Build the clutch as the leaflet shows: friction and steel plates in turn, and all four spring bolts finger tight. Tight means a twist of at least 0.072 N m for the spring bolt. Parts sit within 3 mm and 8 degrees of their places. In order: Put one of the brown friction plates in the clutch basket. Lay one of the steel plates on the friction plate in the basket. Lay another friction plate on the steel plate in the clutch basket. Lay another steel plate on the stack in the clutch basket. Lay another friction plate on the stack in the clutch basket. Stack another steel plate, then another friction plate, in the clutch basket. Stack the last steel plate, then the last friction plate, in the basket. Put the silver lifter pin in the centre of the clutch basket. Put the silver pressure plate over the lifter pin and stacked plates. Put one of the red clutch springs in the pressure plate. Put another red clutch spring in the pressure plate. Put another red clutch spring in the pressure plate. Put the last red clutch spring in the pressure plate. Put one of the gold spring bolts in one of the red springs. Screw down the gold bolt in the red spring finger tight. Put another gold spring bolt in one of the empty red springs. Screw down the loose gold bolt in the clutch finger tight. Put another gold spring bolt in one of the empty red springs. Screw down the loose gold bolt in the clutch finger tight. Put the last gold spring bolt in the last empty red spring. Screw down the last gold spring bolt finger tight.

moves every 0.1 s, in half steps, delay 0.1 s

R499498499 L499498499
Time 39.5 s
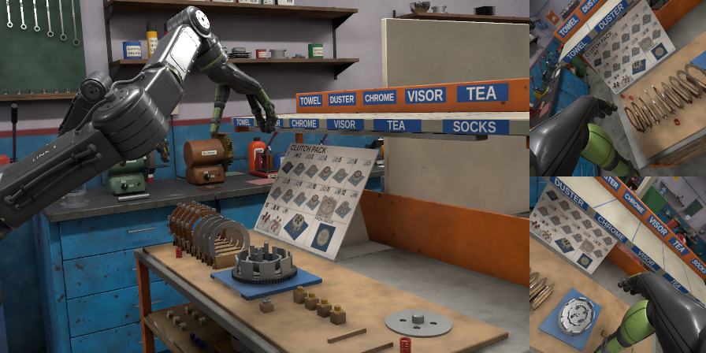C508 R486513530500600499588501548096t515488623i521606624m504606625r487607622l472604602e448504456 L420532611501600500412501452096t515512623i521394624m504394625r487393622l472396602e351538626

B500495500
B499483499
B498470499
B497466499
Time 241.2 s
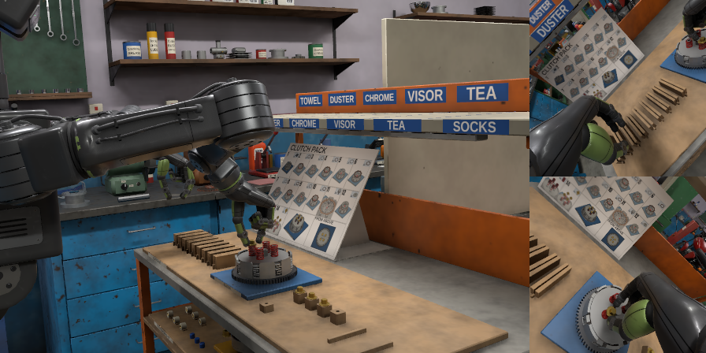C508 R489573539499600500586500552007t515531624i515563625m507544574r490540565l478540558e489503452 L441555602500600500403500476021t515471625i524435626m506436625r490459566l479461559e343515616

R499498499500518497500l501500501
hold
hold
hold
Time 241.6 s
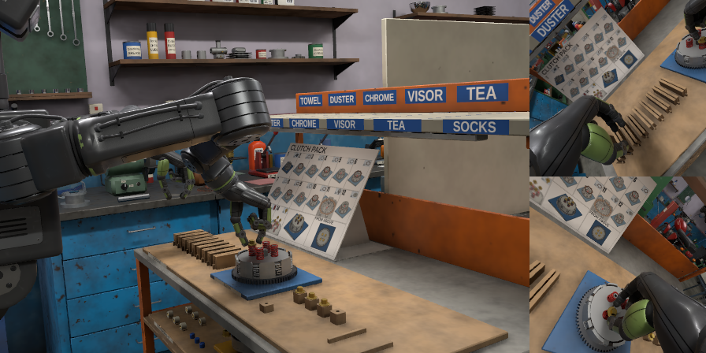C508 R489573539501600500592499538008t515531624i515563625m507544574r490541566l479540559e488502458 L441555602500600500403500476021t515471625i524435626m506436625r490459566l479461559e343515616

R500496497
Rt500505500i500495500
hold
Rt500505500i501494500
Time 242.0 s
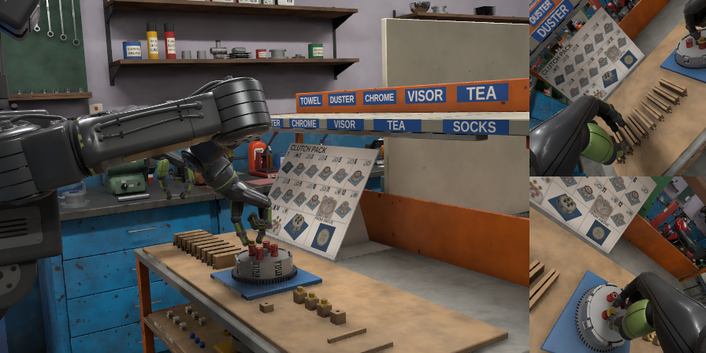C508 R489572539501600500592499538004t515533624i515560626m507544574r490541566l479540559e488502458 L441555602500600500403500476021t515471625i524435626m506436625r490459566l479461559e343515616

Rt501499500i501494500
Rt501504498i501495498
Rt501509497i501492496m500500498r500500498l500500498
R497500497500510500500t501512497i502490496m500500497r500500497
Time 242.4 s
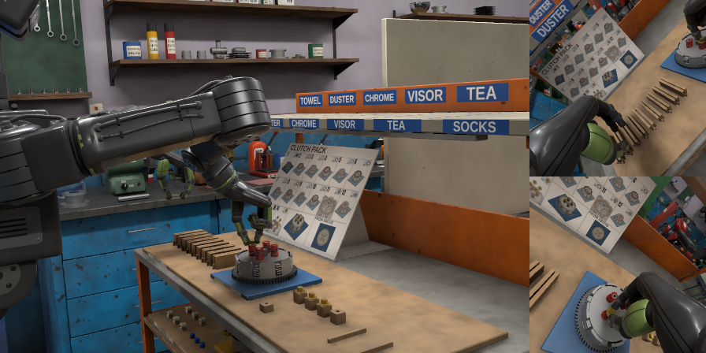C508 R489572539501600500592499538001t515534624i516556625m507544574r490541566l479540559e488502458 L441555602500600500403500476021t515471625i524435626m506436625r490459566l479461559e343515616

R497500497501528501500t501512497i502490497m500500497r500500497l500500497
R499502499501540501500t501513497i502489497m500500497r500500497
R499502499499542501500t502513496i502487495m500500497r500500497l500500498
R497502497499540501500t504515495i502487495m500500497r500500497l500501498
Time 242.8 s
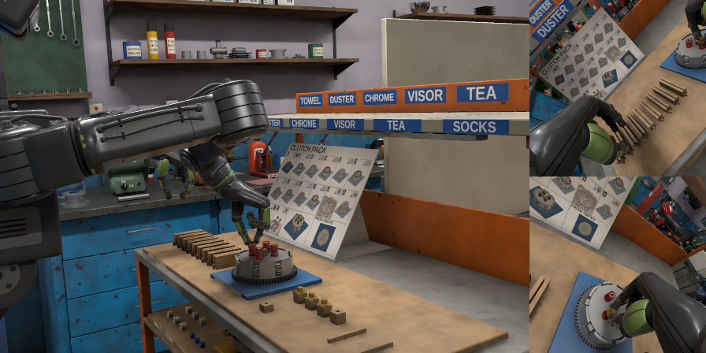C508 R489572539500600500599500513000t513536624i517555625m507544569r490540562l479540556e486503464 L441555602500600500403500476021t515471625i524435626m506436625r490459566l479461559e343515616

R497502497500540500500t505516495i502486494m500500497r500500497l501501498
R499502496500540500500t506517494i502485494m500500497r500501498l501501498e488504536
R499502496499542501500
R496502496499542501500t508519493i502484493m500501498r500501498l500501498
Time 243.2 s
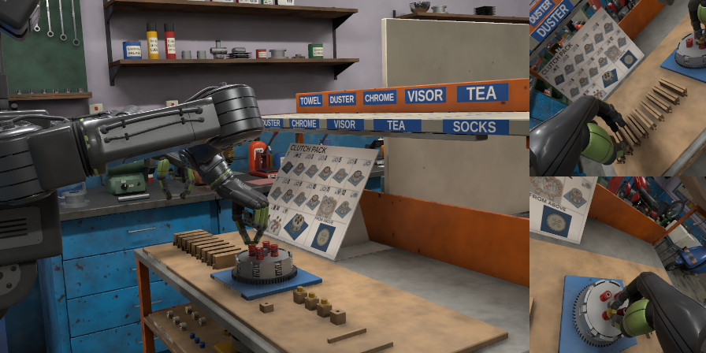C508 R489572539500600501599500487000t511536624i518554625m507544566r490541559l479541553e485504469 L441555602500600500403500476021t515471625i524435626m506436625r490459566l479461559e343515616

R496502496500542500500
R497502497500542500500t509519493i500483493m500501498r500501498
R497502497499540501500
R497502497499532501500t512519493r499501499l500500499
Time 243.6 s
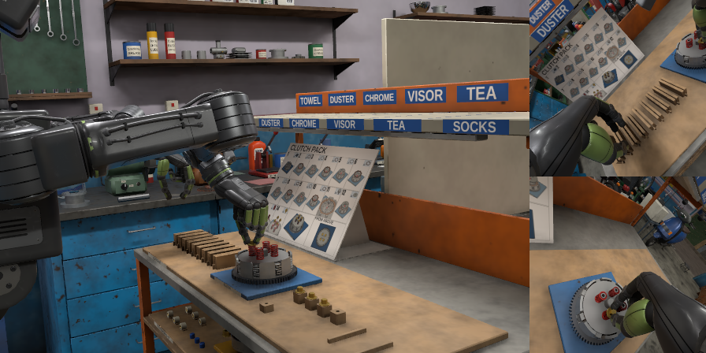C508 R489572538500600500590500456000t510537624i516554625m507545564r490542557l479542552e482506476 L441555602500600500403500476021t515471625i524435626m506436625r490459566l479461559e343515616

Ri503485494
hold
hold
R500500500501494501500t506509497i501492497
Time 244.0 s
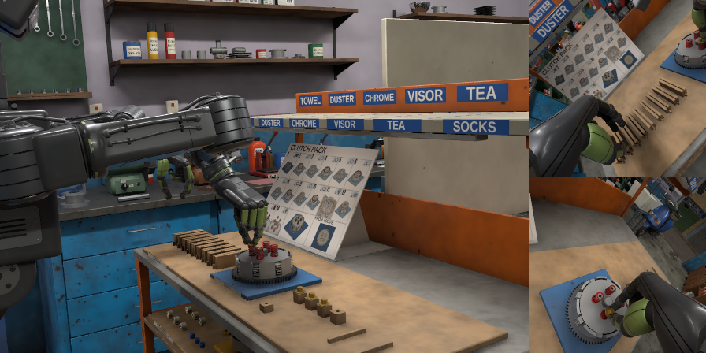C508 R489572538500600499585499447000t511538623i517554625m507545563r490543556l478542551e481508479 L441554602500600500403500476021t515471625i524435626m506436625r490459566l479461559e343515616

R501498501501484501500t499500500i499500500e503488492
R501498501503454500500t499497500i499502500
R500498500501424499500t500496500i499504500
R499498499500412500500t502494500i499506499m500500502r500500502l500499501e523484437
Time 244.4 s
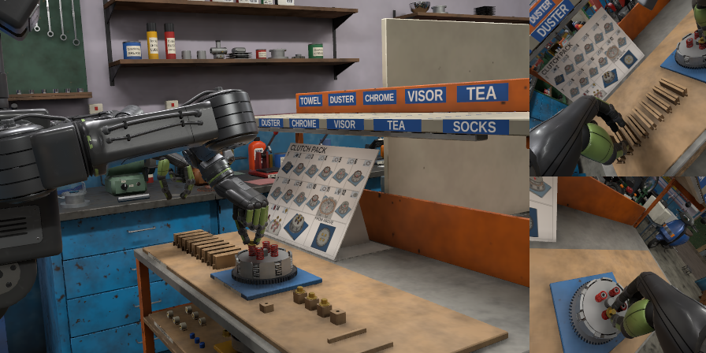C508 R489572539500600500598500478001t510535623i516557625m507545563r490543556l478542551e484505472 L441555602500600500403500476021t515471625i524435626m506436625r490459566l479461559e343514616

R499498499500410500500t504494501i499507500m500499506r500499504l501497503
R500498497500410500500t503498501m500499504l501498505e519488427
R500498497500410500500t503500501i500502501m500498505r500498506l500499503
R500498500501410501500m500499504l500500502
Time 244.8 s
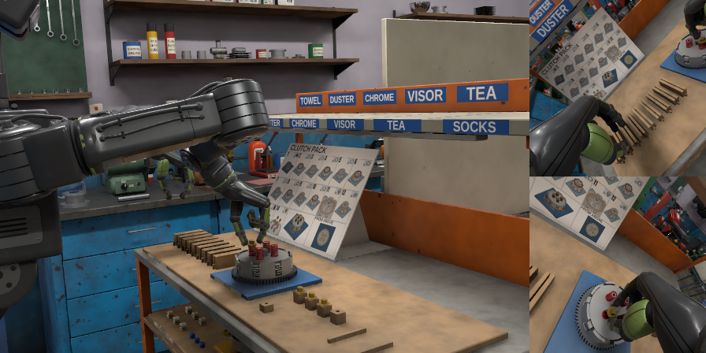C508 R489572539500600499589500546008t514530624i515564626m507544569r490541561l478539555e488502456 L441555602500600500403500476021t515471625i524435626m506436625r490459566l479461559e343515616

R501498499503416500500i500499500m500499504r500499504l500500502e509504434
R500498497503450500500
Rm499500502r500500502l501500502
Rl501500502
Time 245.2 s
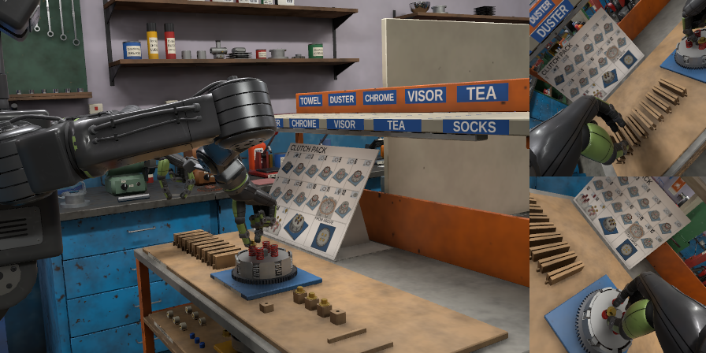C508 R489572539500600500564500577007t515531625i515563626m507543572r490540565l478539557e489503447 L441555602500600500403500476021t515471625i524435626m506436625r490459566l479461559e343515616

R500498497500500500500m500501502
Rm500501501l500500501
Rl500500501
hold
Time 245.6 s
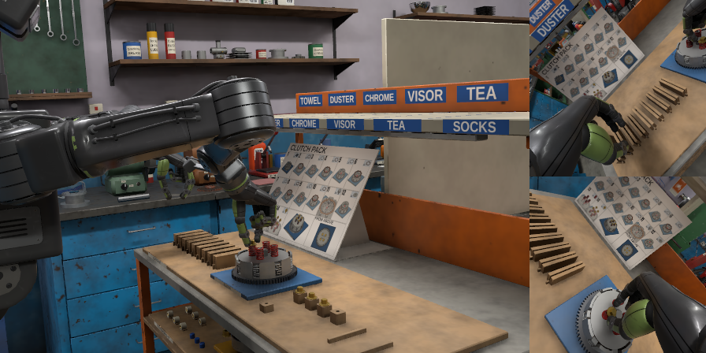C508 R489572539500600500564500577008t515531625i515563626m506543574r490540566l479539559e489503447 L441555602500600500403500476021t515471625i524435626m506436625r490459566l479461559e343515616

hold
hold
hold
R497498497
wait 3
R499498499500516500500
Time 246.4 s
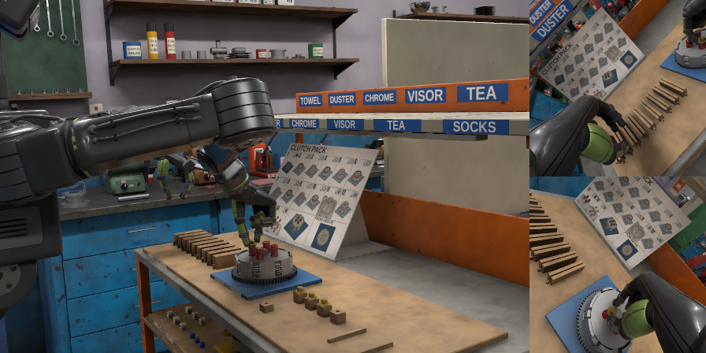C508 R489572539500600500564500577008t515531625i515563626m506544574r490540566l478539560e489503447 L441555602500600500403500476021t515471625i524435626m506436625r490459566l479461559e343515616

R499498499500534500500
R499498499500556500500
R499498496500568500500e492494555
R499498496501546499500
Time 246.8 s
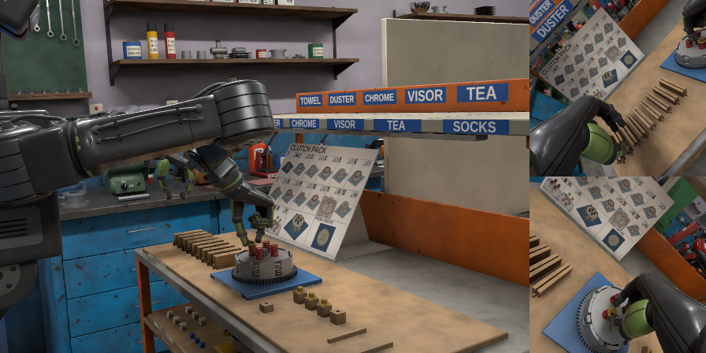C508 R489572539500600500588500547008t515531625i515563626m506544574r490540566l478539560e488503455 L441555602500600500403500476021t515471625i524435626m506436625r490459566l479461559e343515616

hold
R500498497500502500500
hold
Rt500506500i500494500
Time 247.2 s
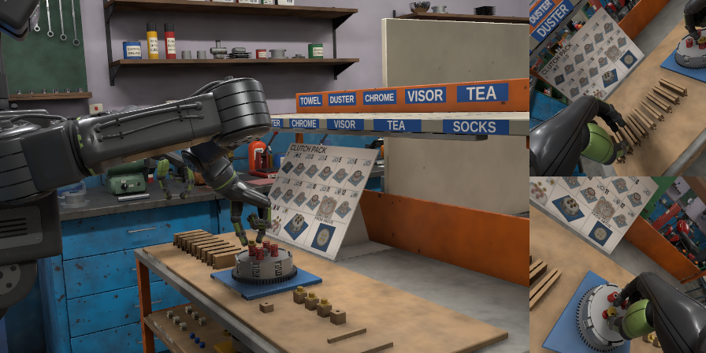C508 R489572539500600500591500541008t515531625i515563626m506544574r490540566l478539560e488502457 L441555602500600500403500476021t515471625i524435626m506436625r490459566l479461559e343515616

hold
Rt500506500i500494500
Rt501505498i501495498
Rt502510497i502490497m500500498r500500498l501500498
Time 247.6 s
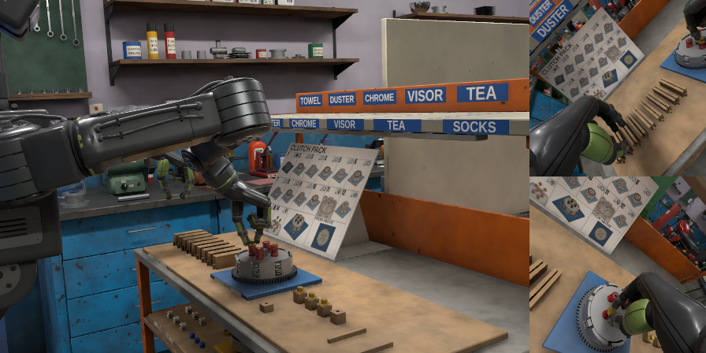C508 R489572539500600500591500541001t514535625i516558626m506544574r490540566l478539560e488502457 L441555602500600500403500476021t515471625i524435626m506436625r490459566l479461559e343515616

Rt502511496i502490496m500500497r500500497
R500498497500504500500t501512496i502489496m500500497l501500497
R500500497500520500500t501513496i502489496m500500497r500500497
R500500497500536500500t501514496i502488496m500500497r500500497l500500498
R500500497500542500500t502515495i502487495m500500497l500501498
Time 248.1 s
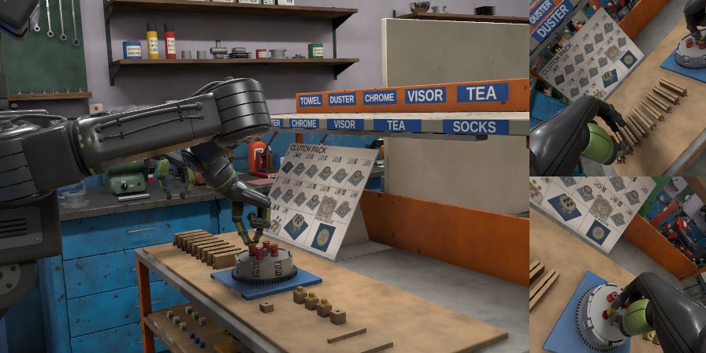C508 R489572539500600500594500535000t515536624i517556625m506544571r490540563l479539556e488503459 L441555602500600500403500476021t515471625i524435626m506436625r490459566l479461559e343515616

R499500496500542500500t503516495i502486495m500500497r500501498l500501498
R500500494500542500500t504518494i501485494m500500497r500501498
R499502496500540500500e489504535
R499502496499540501500t506520492i502484493m500501498r500501498l500501498
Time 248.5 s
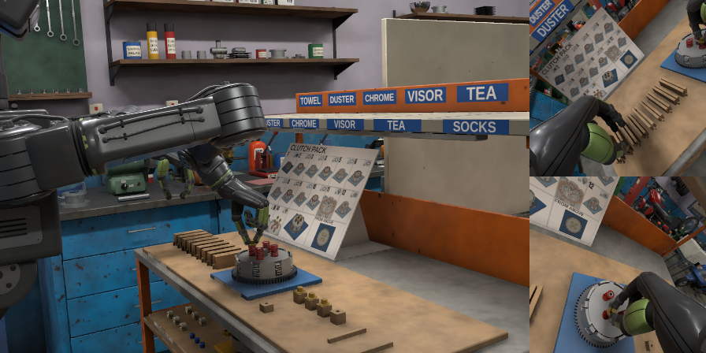C508 R489572539500600500600500503000t512536624i517555625m506544567r490540560l479540554e486504466 L441555602500600500403500476021t515471625i524435626m506436625r490459566l479461559e343515616

R499500493499538501500t508521492i503483493m500501498r500501498
R499500493500524500500t509522491i503482492r500501498
hold
Rt510523491m500500499r500501498l500501499
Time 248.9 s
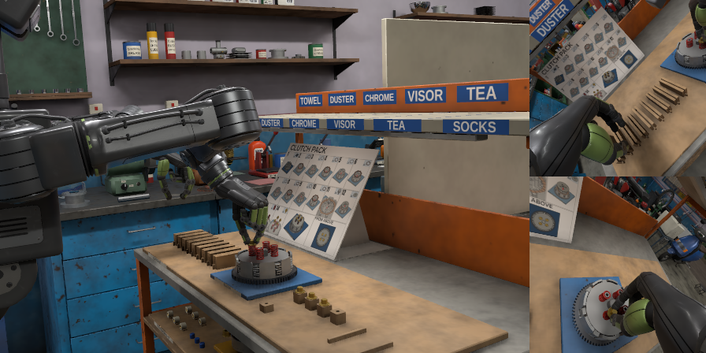C508 R489572539500600500598500478000t511537624i516555625m506545564r490541558l478541552e484505472 L441555602500600500403500476021t515471625i524435626m506436625r490459566l479461559e343515616

hold
R497500494499502501500
R497500494499508501500
R497500494500512500500
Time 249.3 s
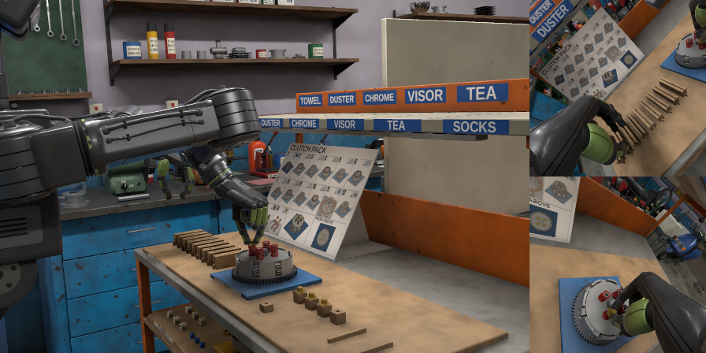C508 R489572539500600500597500477000t511537624i517555625m506545564r490542556l478542551e484505472 L441555602500600500403500476021t515471625i524435626m506436625r490459566l479461559e343515616

R497500494500514500500
R497500494499514501500t511523491m500500499r500501499
R497500494499510501500
hold
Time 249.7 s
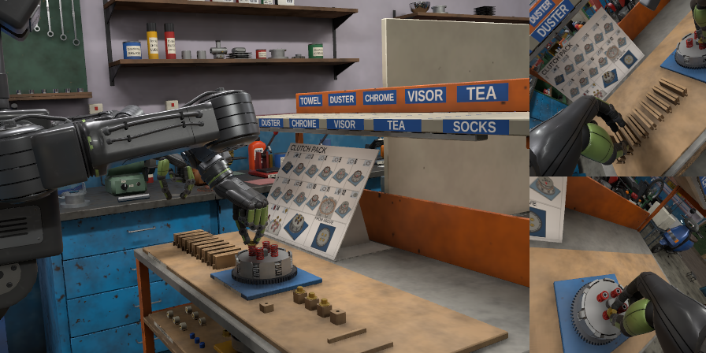C508 R489572539500600500594500467000t512537624i517555625m506545563r490543556l478542551e483506474 L441555602500600500403500476021t515471625i524435626m506436625r490459566l479461559e343515616

hold
R499500496501508501500
R499500496501516501500
R499500496500520500500
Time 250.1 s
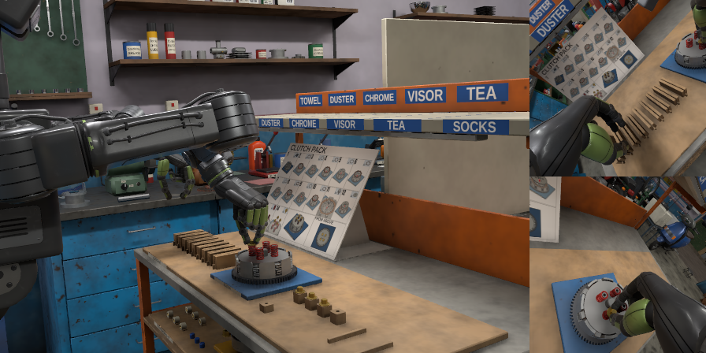C508 R489572539500600500592500462000t512536624i517555625m506545563r490543556l478542551e483507476 L441555602500600500403500476021t515471625i524435626m506436625r490459566l479461559e343515616

R499502496500520500500t512523491e493502515
R499500496500512500500
hold
hold
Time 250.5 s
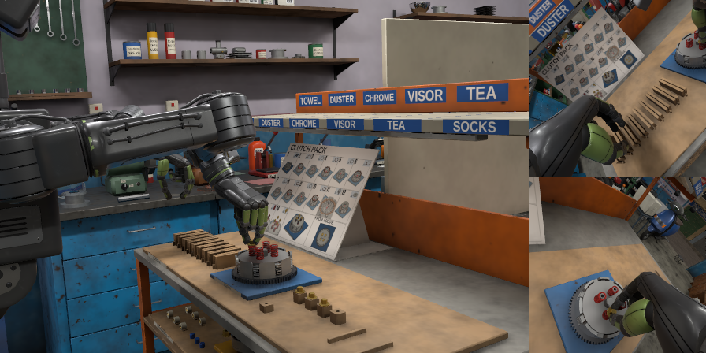C508 R489572539501600500588500452000t512536624i517555625m506545563r490543556l478542551e482507478 L441555602500600500403500476021t515471625i524435626m506436625r490459566l479461559e343514616

R499500496500512500500
R499500496500522500500
R499500499501526501500e490498518
R503500503501524501500i503484493e485484522
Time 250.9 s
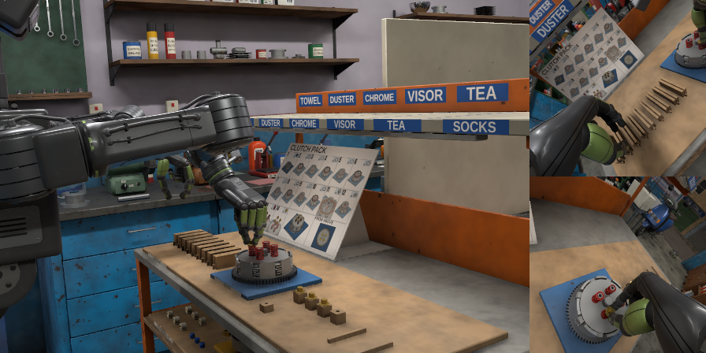C508 R489572538500600500583499445000t515537624i517555625m506545563r490543556l478542551e481508479 L441554602500600500403500476021t515471625i524435626m506436625r490459566l479461559e343514616

R506500503500514500500
hold
hold
R506500503t507517494i501487495
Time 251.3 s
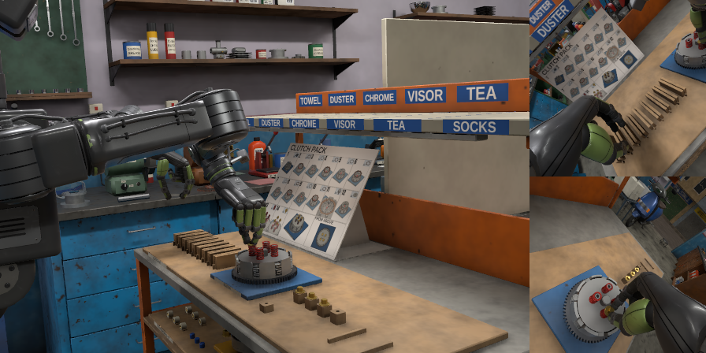C508 R488572538500600499577499436000t515537624i518555625m506545563r490543556l478542551e479506482 L441555602500600500403500476021t515471625i524435626m506436625r490459566l479461559e343515616

Rt503506498i500495498
Rt500499500i500501500
Rt500497500i500503500
Rt501496500i500505500
Rt503495500i499506500m500499505r500498504l501498503
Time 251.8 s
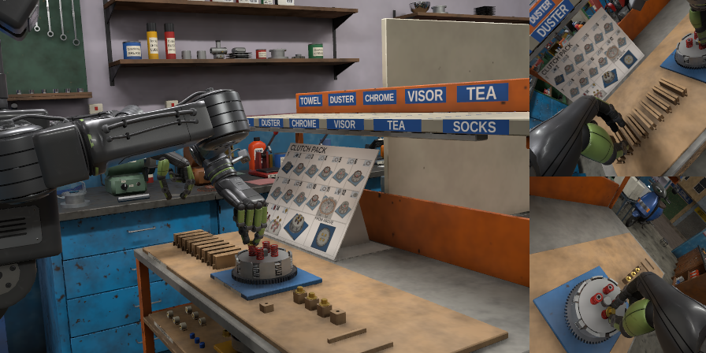C508 R489572538500600499577500436003t513534625i518558625m506545563r490543556l478542551e479506482 L441555602500600500403500476021t515471625i524435626m506436625r490459566l479461559e343515616

Ri498506501m500499506l500499503
Rt501497500i498503501m500500506r500498507l500498505
Rt500499500i499500500m500500502r500500504l500499503
R499496496501494499500t499501500m500500502r500500502l500500503
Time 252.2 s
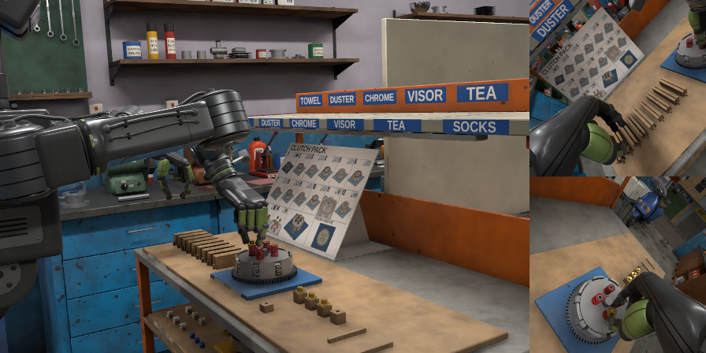C508 R489573539500600500577500436010t516529624i516564626m506544569r490541562l478540556e479506482 L441555602500600500403500476021t515471625i524435626m506436625r490459566l479461559e343515616

R499496496500484500500m500500502r500500502l501500502
R500496497500454500500m500500502r500499503
R500496497500424500500m500500502r500500502l500500501
R500496497500412500500m500500502r500500502l500500501e523474440
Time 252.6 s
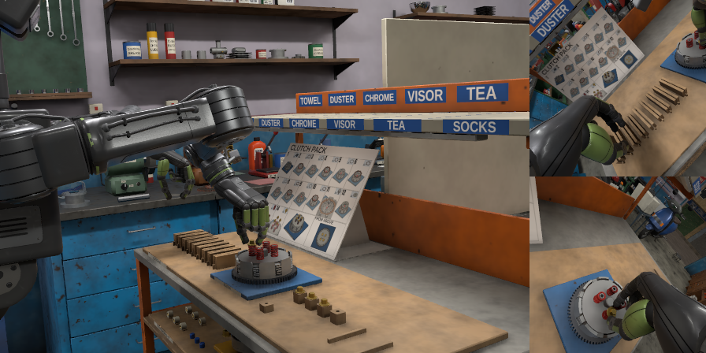C508 R489572539500600500590500457008t515530625i516563625m506544571r490540565l479540558e481504479 L441555602500600500403500476021t515471625i524435626m506436625r490459566l479461559e343515616

R500498497501408501500m500500502
R499498499501408501500m500500502
R499498499500410500500e519490427
R500498500501410499500l500499501
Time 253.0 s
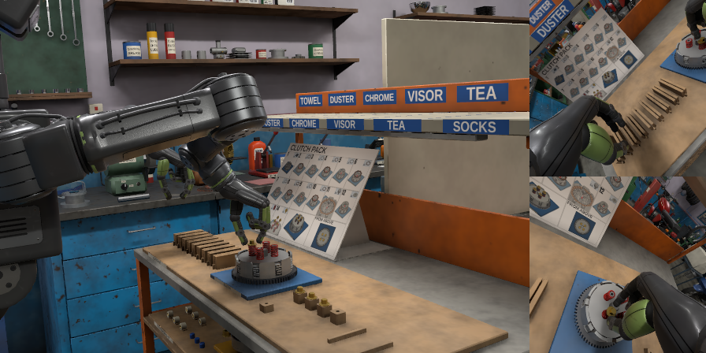C508 R489572539500600499594500534008t515530625i516563625m507544574r490540566l478540559e487500460 L441555602500600500403500476021t515471625i524435626m506436625r490459566l479461559e343515616

R500498500501408501500
R500500497501408501500e509506434
R500500497503414500500
R500500497503448500500
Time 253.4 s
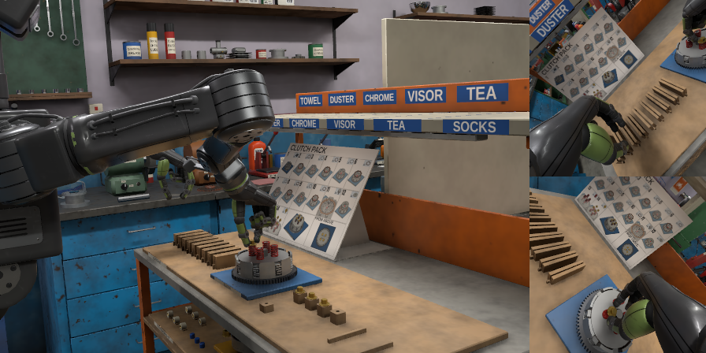C508 R489572539500600500551500586008t515530625i516563625m507544574r490540566l478539560e489500445 L441555602500600500403500476021t515471625i524435626m506436625r490459566l479461559e343515616

hold
R500500500
R500500500500500500500
hold
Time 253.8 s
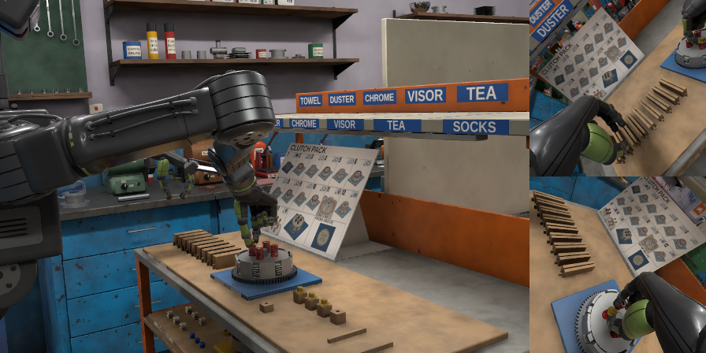C508 R489573539500600500545500590008t515530625i516563625m507544574r490540566l478539560e489501444 L441555602500600500403500476021t515471625i524435626m506436625r490459566l479461559e343515616

R499498496
Rt500505500i500495500
hold
R499496499t500505500i500495500
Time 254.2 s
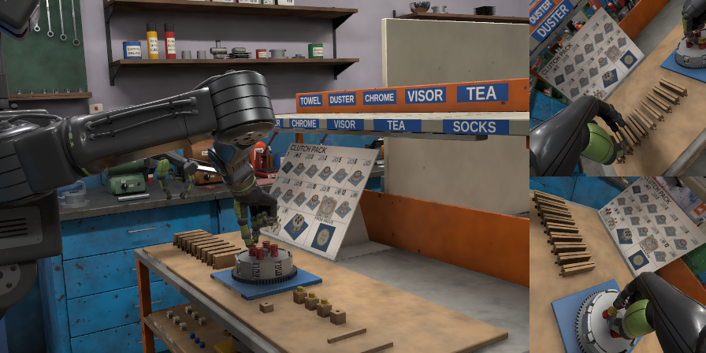C508 R489573539500600500545500590005t515532625i516561626m507544574r490540566l478539560e489501444 L441555602500600500403500476021t515471625i524435626m506436625r490459566l479461559e343515616

Rt501505498i501495498l501500499
R500498497t501507497i501493497m500500498r500500498l501501498
Rt501509498i501492498m500500497r500500497
Rt500509498i501492498m500500497l500500498
Rt500510498i501492498m500500497r500500497l500500498
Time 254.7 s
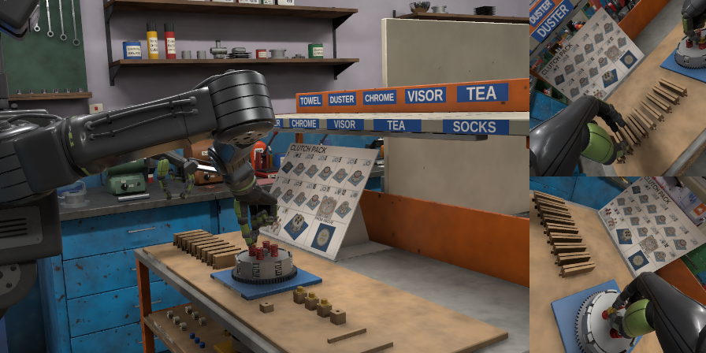C508 R489572539500600500545500589000t515535624i516556625m507544572r490540564l479540558e489501444 L441555602500600500403500476021t515471625i524435626m506436625r490459566l479461559e343515616

Rt501512497i502491497m500500497l500500498
R500500497500504500500t501513496i502489496m500500497r499500497l500501498
R500500497499524501500t501514495i502488495r499501498l500501498
R500500497500544500500t501515495i502486495m500500498r500501498l500501498
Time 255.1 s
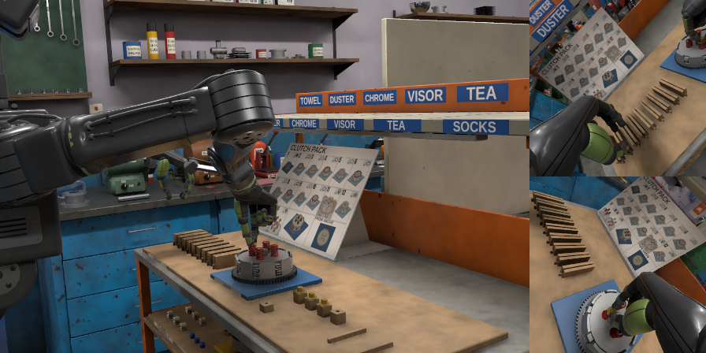C508 R489572539500600500546500589000t515536625i516556625m507544568r490540561l479540556e489501444 L441555602500600500403500476021t515471625i524435626m506436625r490459566l479461559e343515616

R500500497501552499500t502516494m500500498r500501498e496494534
R500500497500554500500t503517494i502485494r500501498l500500498
R500500494500556500500t505519493i503484493m500500498
R500500494500552500500
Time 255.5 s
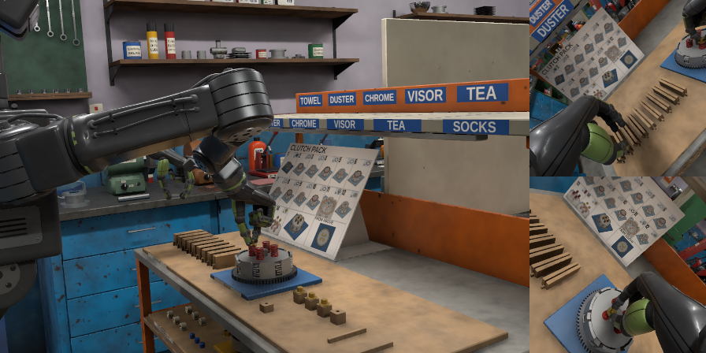C508 R489572539500600500574500567000t512536624i516556625m507544566r490542559l478541553e488500451 L441555602500600500403500476021t515471625i524435626m506436625r490459566l479461559e343515616

R500500494500532500500t508521492i503483492r500501499l500501499
Rt508522491i502482492m500501499r500501498
hold
hold
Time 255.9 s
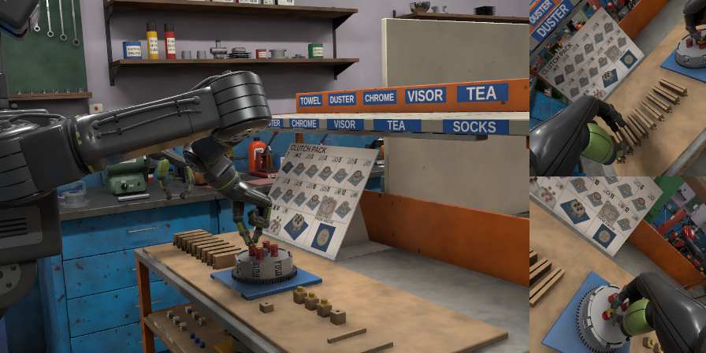C508 R489572539500600501589499546000t512537624i521555625m507544564r490543557l478541552e488500456 L441555602500600500403500476021t515471625i524435626m506436625r490459566l479461559e343515616

R499500501500508500500t507520492i493482491m500500499l501500499
R501498501500516500500t509520492i492483491
R506498497499512499500t506518493i493486493m500500499
Ri498482491
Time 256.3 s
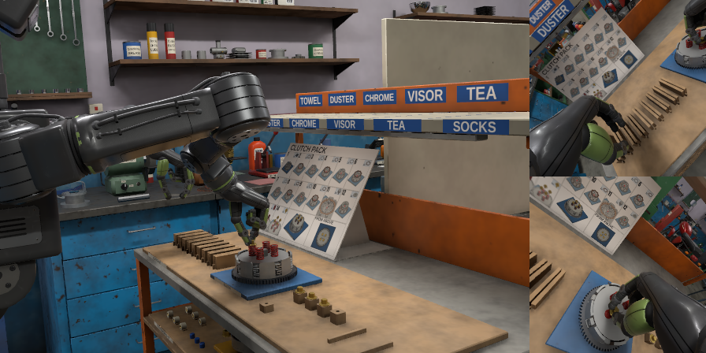C508 R488573540500600501591500541000t509540623i522554625m507545563r490543556l478542551e487501458 L440555602500600500403500476021t515471625i524435626m506436625r490459566l479461559e343515616

hold
hold
Rt504515495i499484493
Rt499505499i498494498
